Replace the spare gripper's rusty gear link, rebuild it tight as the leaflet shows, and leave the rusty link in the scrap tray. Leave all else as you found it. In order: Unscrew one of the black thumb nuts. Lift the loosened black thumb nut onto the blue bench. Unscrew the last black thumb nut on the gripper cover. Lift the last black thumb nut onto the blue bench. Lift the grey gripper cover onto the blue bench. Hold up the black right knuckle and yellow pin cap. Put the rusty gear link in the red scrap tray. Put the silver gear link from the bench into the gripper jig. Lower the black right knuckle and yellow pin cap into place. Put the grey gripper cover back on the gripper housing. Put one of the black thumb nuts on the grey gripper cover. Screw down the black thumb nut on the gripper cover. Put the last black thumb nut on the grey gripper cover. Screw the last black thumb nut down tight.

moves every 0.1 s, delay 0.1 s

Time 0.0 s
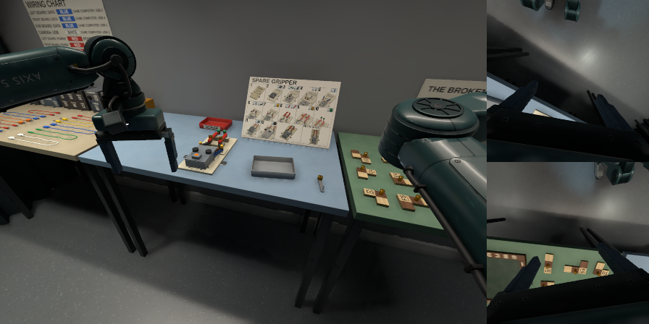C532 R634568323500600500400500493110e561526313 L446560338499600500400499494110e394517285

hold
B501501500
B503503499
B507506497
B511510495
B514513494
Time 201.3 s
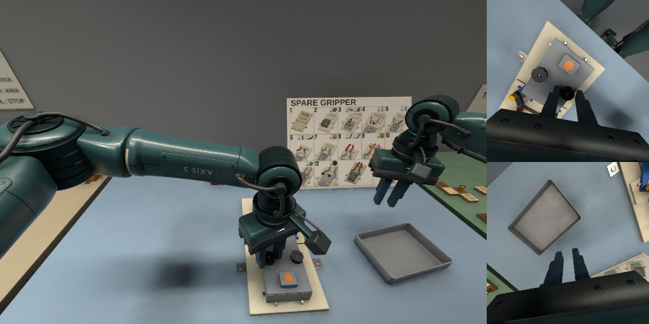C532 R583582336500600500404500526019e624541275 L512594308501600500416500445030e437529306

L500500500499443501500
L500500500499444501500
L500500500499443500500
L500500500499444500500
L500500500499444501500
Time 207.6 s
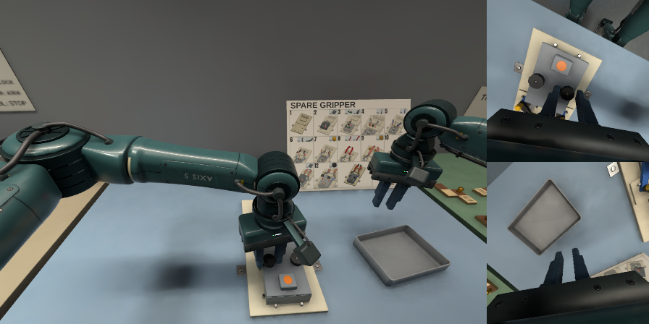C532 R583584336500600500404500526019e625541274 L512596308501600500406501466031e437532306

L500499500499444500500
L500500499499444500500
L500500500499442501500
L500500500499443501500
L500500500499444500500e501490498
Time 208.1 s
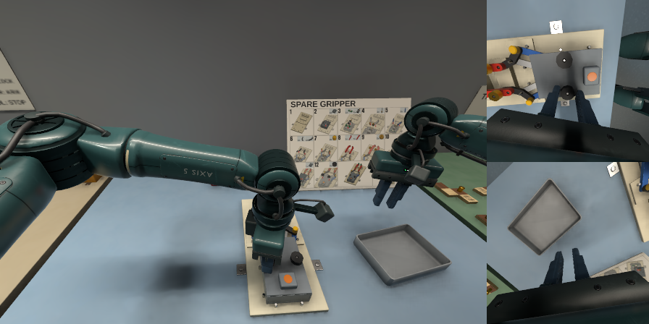C532 R583583336500600500404500526019e625541274 L512595308501600500486500401031e438529306

L500500500499444500500
L500500500499443501500
L500500500499444501500
L500500500499443501500
L500500500499444501500
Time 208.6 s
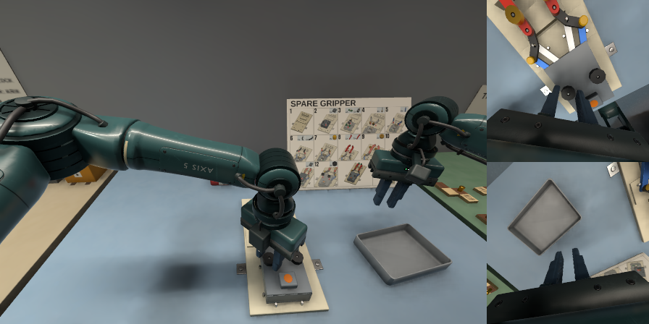C532 R583583336500600500404500526019e624541274 L512595308501600500580499440031e438524305

L500500500499443501500
L500500500500457500500
L500500500500479500500
hold
hold
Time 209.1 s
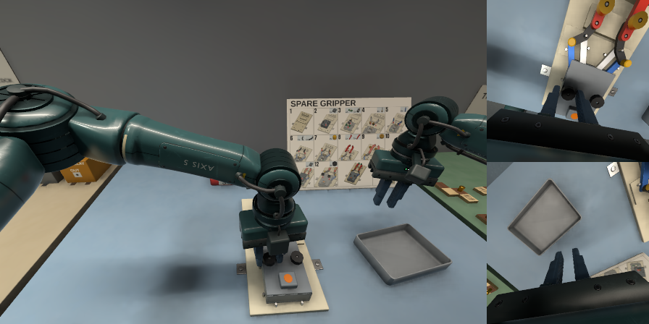C532 R583583336500600500404500526019e624541275 L512595308501600500598499517031e439521304

L500500500500500500500
hold
hold
L500500500500500500469
hold
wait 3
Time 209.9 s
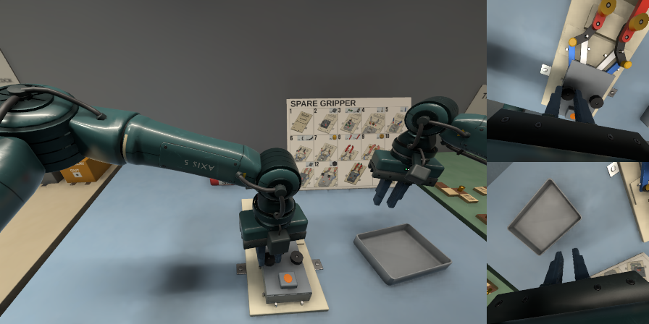C532 R583583336500600500404500526019e624541275 L512595308501600500598499518023e439521304

hold
L500500500500513500500
L500500500501535500500
L500500500501550499500
L500500500501554499500
L500500500501555499500
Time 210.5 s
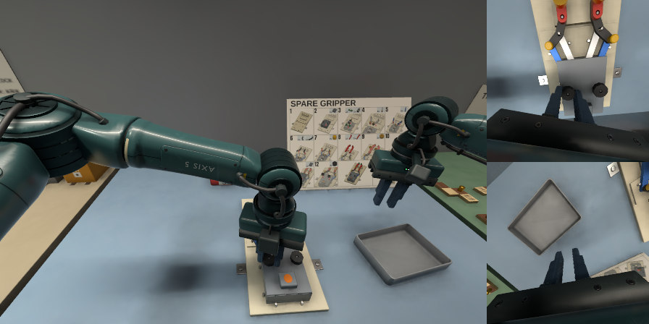C532 R583583336500600500404500526019e624541274 L512595308500600499593499464023e439523305

L500500500501555499500
L500500500501556498500
L500500500501556498500e497505501
L500500500501555499500
L500500500501555499500
